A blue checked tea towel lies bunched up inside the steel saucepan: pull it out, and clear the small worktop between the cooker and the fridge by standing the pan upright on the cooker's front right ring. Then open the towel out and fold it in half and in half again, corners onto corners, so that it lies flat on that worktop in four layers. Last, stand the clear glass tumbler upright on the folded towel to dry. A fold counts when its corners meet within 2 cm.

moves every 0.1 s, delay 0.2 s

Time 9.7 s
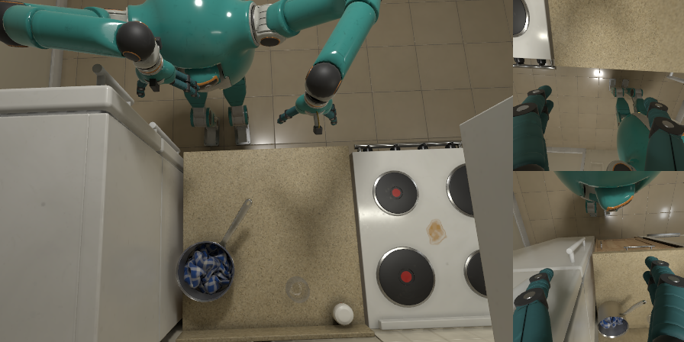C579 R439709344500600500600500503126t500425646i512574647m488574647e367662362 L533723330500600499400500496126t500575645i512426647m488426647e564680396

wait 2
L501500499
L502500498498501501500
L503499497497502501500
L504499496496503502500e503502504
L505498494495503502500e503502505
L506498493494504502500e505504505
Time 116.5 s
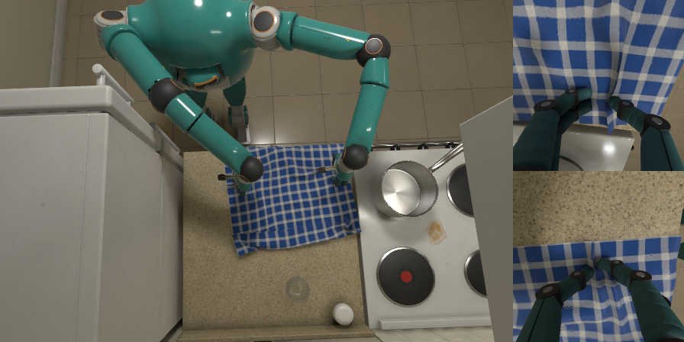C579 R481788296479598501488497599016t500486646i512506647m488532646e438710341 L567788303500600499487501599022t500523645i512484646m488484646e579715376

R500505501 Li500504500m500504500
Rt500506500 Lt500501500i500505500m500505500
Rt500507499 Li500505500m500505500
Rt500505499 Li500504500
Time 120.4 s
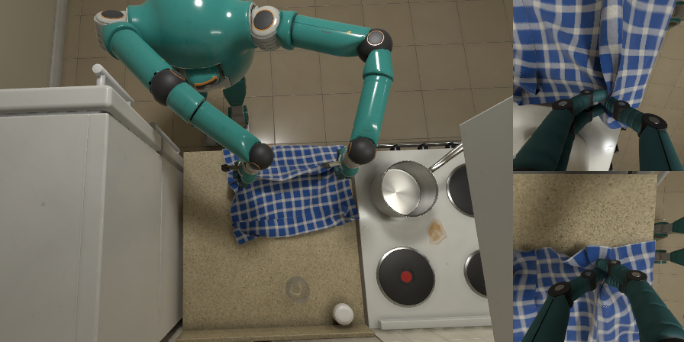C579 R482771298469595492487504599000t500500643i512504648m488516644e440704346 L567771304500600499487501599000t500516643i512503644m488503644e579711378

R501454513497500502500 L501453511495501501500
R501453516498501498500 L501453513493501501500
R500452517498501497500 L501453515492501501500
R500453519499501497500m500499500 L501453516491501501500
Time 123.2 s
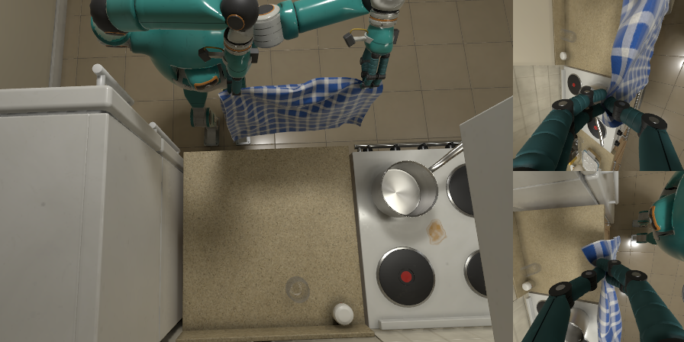C579 R484697341489597478492521597000t500501643i512505649m488518644e420662369 L568698344501579439491561579000t500516643i512503644m488503644e583713420

hold
hold
hold
hold
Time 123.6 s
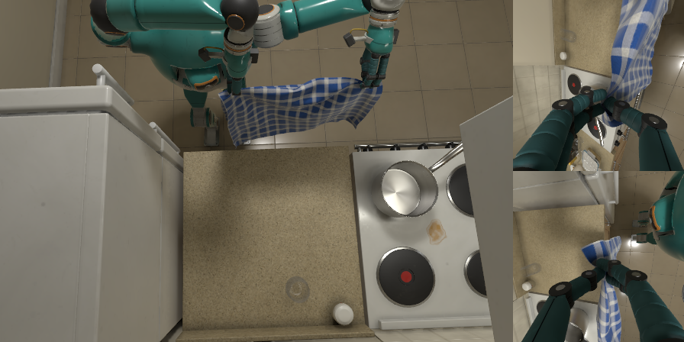C579 R484697341489597478492521597000t500501643i512505649m488518644e420662369 L568698344501579439491561579000t500516643i512503644m488503644e583713420

hold
hold
hold
hold
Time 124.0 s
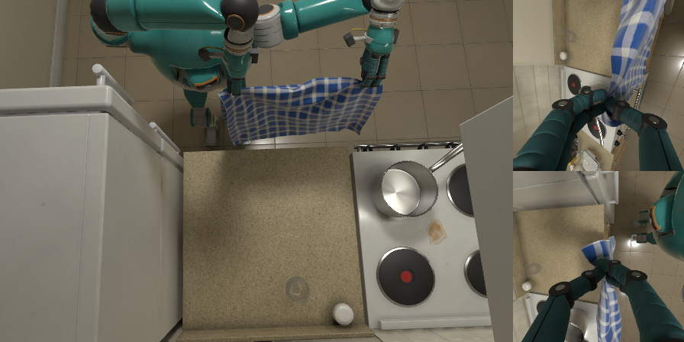C579 R484697341489597478492521597000t500501643i512505649m488518644e420662369 L568698344501579439491561579000t500516643i512503644m488503644e583713420

hold
hold
hold
hold
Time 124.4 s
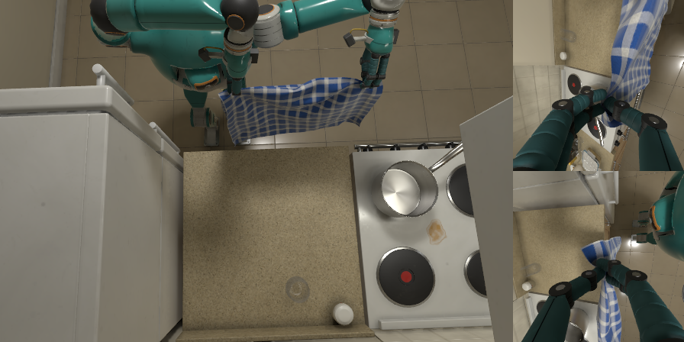C579 R484697341489597478492521597000t500501643i512505649m488518644e420662369 L568698344501579439491561579000t500516643i512503644m488503644e583713420

hold
hold
hold
hold
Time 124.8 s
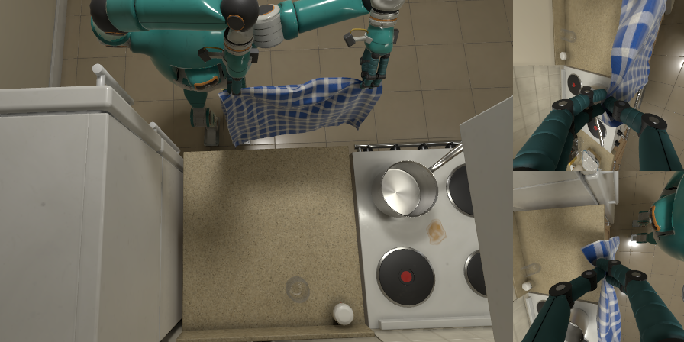C579 R484697341489597478492521597000t500501643i512505649m488518644e420662369 L568698344501579439491561579000t500516643i512503644m488503644e583713420

hold
hold
hold
hold
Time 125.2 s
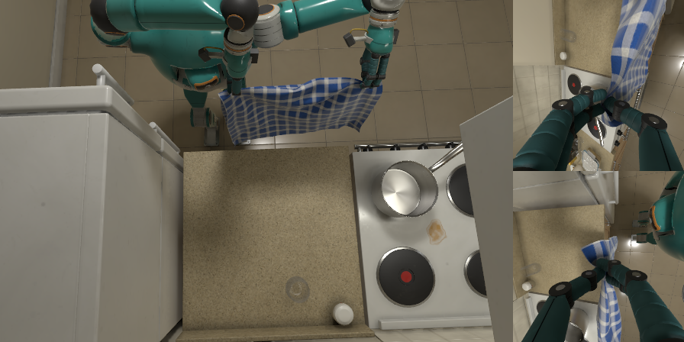C579 R484697341489597478492521597000t500501643i512505649m488518644e420662369 L568698344501579439491561579000t500516643i512503644m488503644e583713420

hold
hold
hold
hold
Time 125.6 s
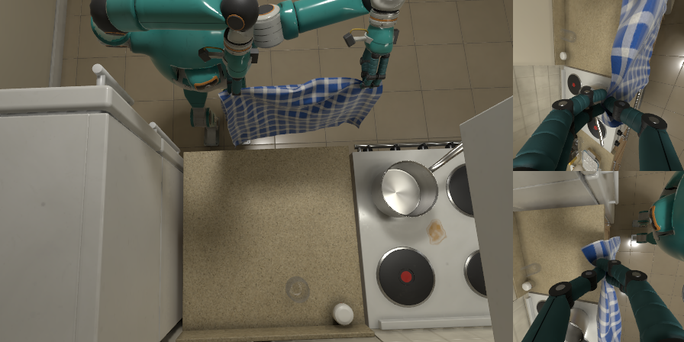C579 R484697341489597478492521597000t500501643i512505649m488518644e420662369 L568698344501579439491561579000t500516643i512503644m488503644e583713420

hold
hold
hold
hold
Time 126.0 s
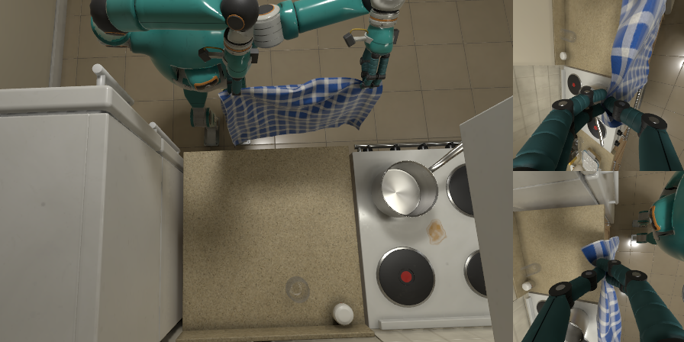C579 R484697341489597478492521597000t500501643i512505649m488518644e420662369 L568698344501579439491561579000t500516643i512503644m488503644e583713420

hold
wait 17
R500511500502501502500 L500510500503500500500
R500523500504501504500 L499522500508500500500
R501535499505502505500 L500534499512500501500
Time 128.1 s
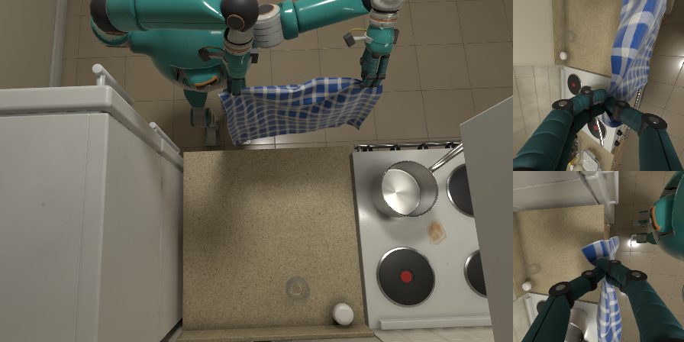C579 R484697341489597478492521597000t500501643i512505649m488518644e420662369 L568698344501579439491561579000t500516643i512503644m488503644e583713420

R502543499506502506500 L500543498515500501500
R501548499508502508500 L499548499516501501500
R501550499508502508500 L499548499517501501500
R502549496508503508500 L500548496517500501500
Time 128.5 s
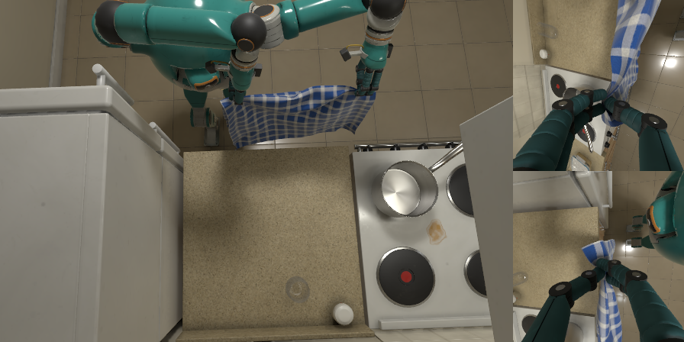C579 R484712341481597485493513599000t500501643i512505649m488518644e422666364 L568712344500588453491547588000t500516643i512503644m488503644e583713422

R501546491507502507500 L500545490516500501500
R501541481500501506500e515520490 L501540480511500500500
R502536471492499505500e515515497 L501535469505500500500
R502530464487498504500t500511494i500483491m500498499 L501530462
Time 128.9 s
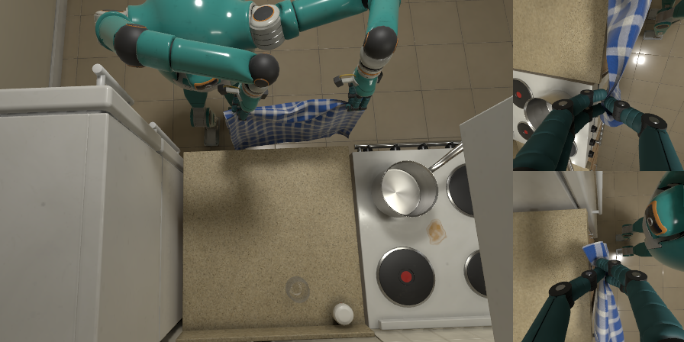C579 R484733339469595498496501600000t500501643i512505649m488518644e429676356 L568734342498597477491523597000t500516643i512503644m488503644e583711420

R502526459486498504500t500513492i500481490m500496499 L501525458
R502524456486498503500t500515490i500479488m500494498 L501523455
R502524456486498503500t500515490i500477487m500492497 L502523454499500499500
R502522457486498502500t500513491i500484490m500491497 L502522455498500499500
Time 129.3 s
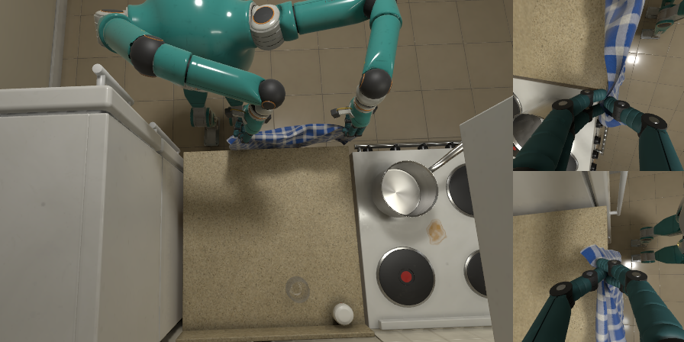C579 R485747323462591482493516598000t500504642i512505649m488517644e435684354 L568748326498598482491518598000t500516643i512503644m488503644e583708408

R502521457485497501500t500515489i500483490m500490496 L502520455495500499500
R501517464487497499500 L501515463494500499500
R501508482t500511491i500487491 L500507482
hold
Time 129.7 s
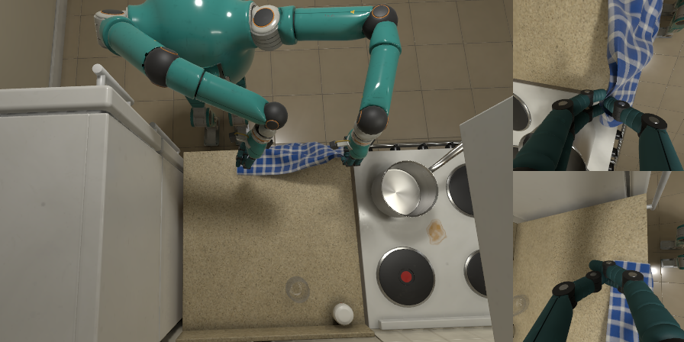C579 R485757303460584463489536593000t500509639i512495644m488514643e440692352 L569758306499598479491521597000t500516643i512503644m488503644e582708392

Rt500511491
Rt500508494i500490494m500494498
Rt500503497i500495497m500499500
Rt500498501i500499500m500504502
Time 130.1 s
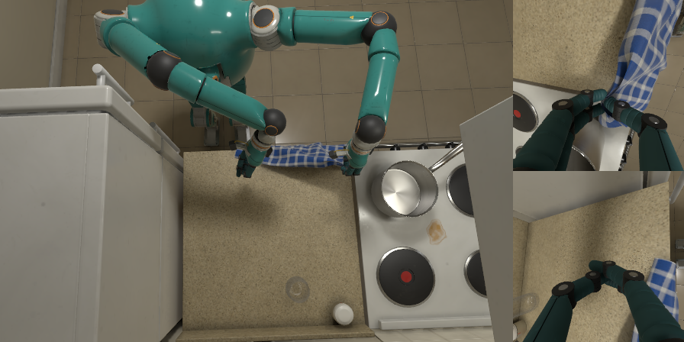C579 R485759299462582458488541590000t500509638i512495643m488514643e440694351 L569759302500597476491523597000t500516643i512503644m488503644e581708389

Rt500493503i500504502m500509503
Rt500490504i500506503m500511502
hold
Ri500507504m500504501
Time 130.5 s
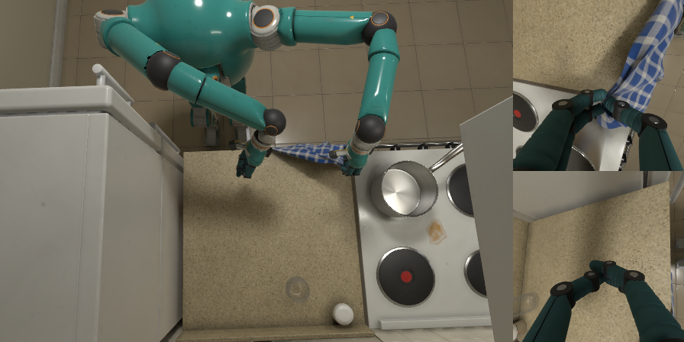C579 R485759299462582457488541590000t500507639i512496643m488517645e440694351 L569759302500597476491524597000t500516643i512503644m488503644e581708389

Rt500492503
Rt500492503
Rt500489504i500512506m500496500
hold
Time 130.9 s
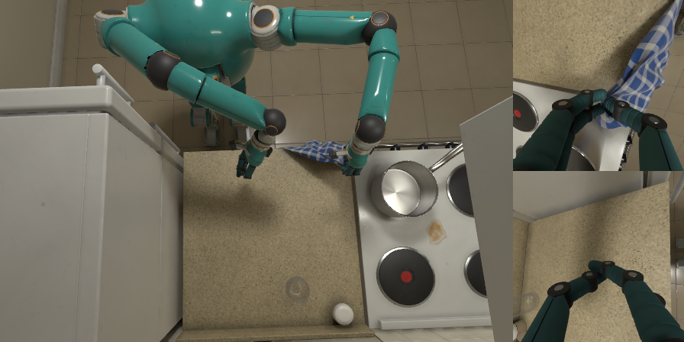C579 R485759299462582458488541590000t500504639i512494643m488525646e440694351 L569759302500597476491524597000t500516643i512503644m488503644e581708389

Rm500496500
Rt500490504m500496501
Ri500514507m500496501
Rm500495500
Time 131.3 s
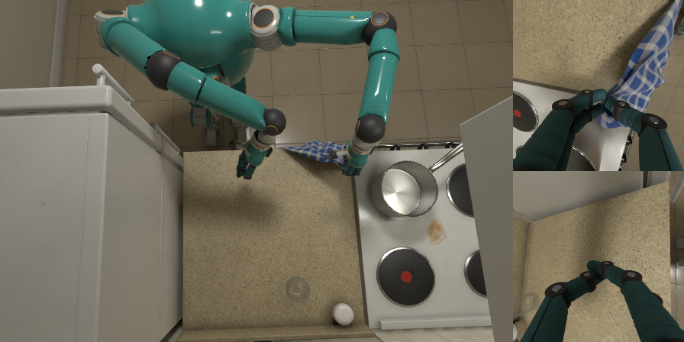C579 R485759299462582458488541590000t500502639i512493643m488522646e440694351 L569759302500597476491524597000t500516643i512503644m488503644e581708389

Rt500485503i500515507m500494499
Rm500494499
Rt500485504m500495500
Rt500483505m500495500
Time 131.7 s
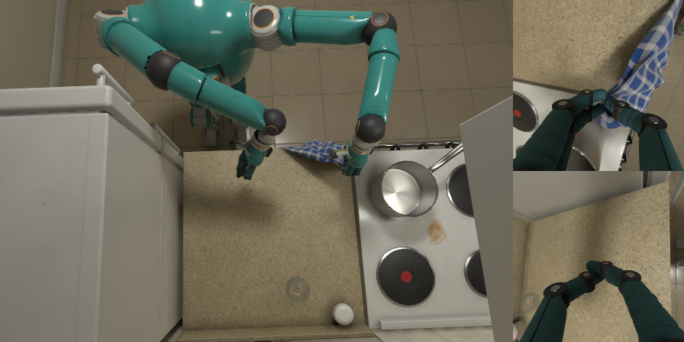C579 R485759299462582458488541590000t500501638i512491642m488517647e440694351 L569759302500597476491524597000t500516643i512503644m488503644e581708389

Rt500483505m500495500
Rt500483505m500495500
Rt500482505m500495500
Rm500495500
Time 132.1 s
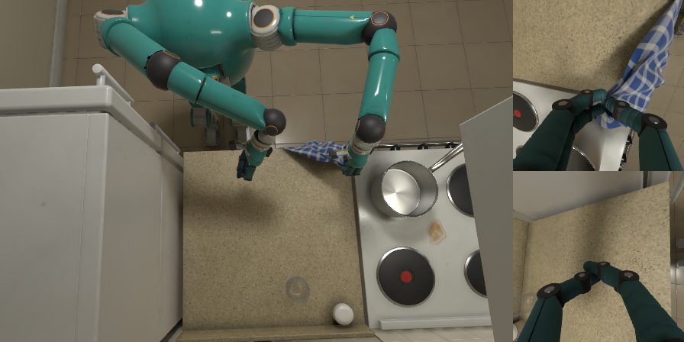C579 R485759299462582458488541590000t500496637i512488641m488511647e440694351 L569759302500597476491524597000t500516643i512503644m488503644e581708389

Rt500485505i500519509m500499499
Rt500486505i500519509m500500499
hold
hold
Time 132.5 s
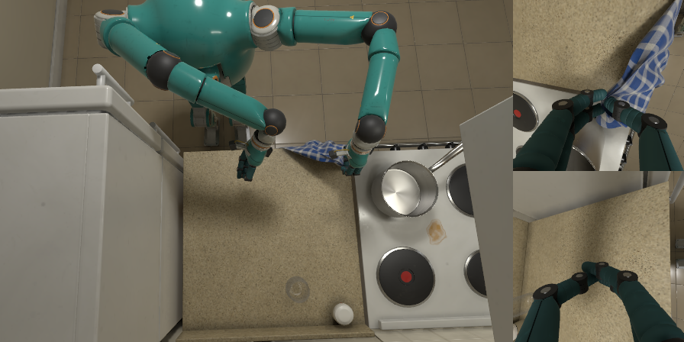C579 R485759299462582458488541590000t500494636i512486640m488506646e440694351 L569759302500597476491524597000t500516643i512503644m488503644e581708389

hold
hold
hold
hold
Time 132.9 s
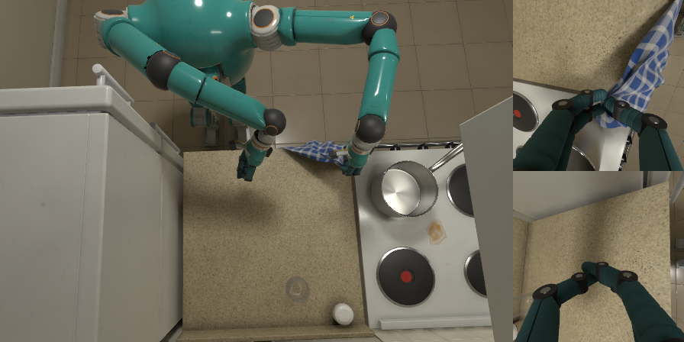C579 R485759299462582458488541590000t500494636i512486639m488506646e440694351 L569759302500597476491524597000t500516643i512503644m488503644e581708389

hold
Ri500520509
hold
hold
hold
Rt500486506
hold
hold
hold
hold
hold
hold
hold
hold
hold
hold
hold
hold
hold
hold
hold
hold
hold
hold
hold
hold
hold
hold
hold
hold
hold
hold
hold
Rt500485506
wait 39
R501495509503500498500i500521509 L500491503
R502489520506500496500t500479506i500528510m500509501 L499479507499500500500
R504483531510500494500t500467507i500542511m500525502 L499467512497500500500
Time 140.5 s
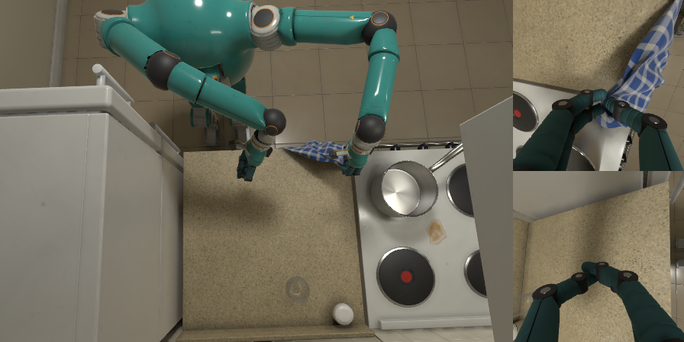C579 R486759299462583458488541591000t500493636i512486639m488506646e440694351 L569759302500597476491523597000t500516643i512503644m488503644e581708389

R505481538513501492500t500461507i500555511m500532501 L499460516497500500500
R508481541513501492500t500473502i500537503m500527500 L499455517497500500500
R510484543514501493500t500488501i500525499m500517499 L499454516497500500500
R512487542514501494500i500512498m500508499 L499456518496500500500
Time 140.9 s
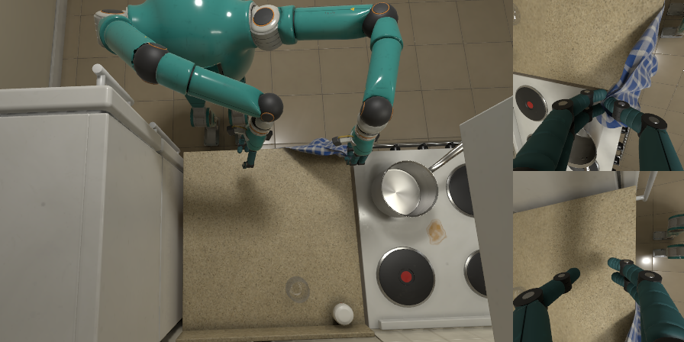C579 R488752314471591472493527596052t500460644i512528650m488531648e435686352 L569744307500596472491527596000t500516643i512503644m488503644e582707394

R512489539513501494500t500500501i500506498 L499458520496500500500
R510492530510501495500 L499462523494500500500
R507494520507501497500t500501501i500500499 L498465525491500500500
R503498511504500499500t500501500i500499499 L498468527489500500500
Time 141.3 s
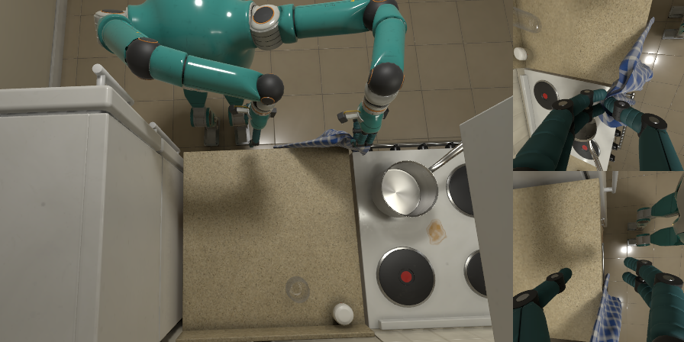C579 R494746333480598491496508600073t500454645i512545648m488543647e432682353 L568723317500593464491535593000t500516643i512503644m488503644e582705401

R501500504t500501500 L499469527489500500500
R500500500t500501500 L499469528490500500500m500516490e502509521
L499470528490501500500e501509518
L499470527489501500500
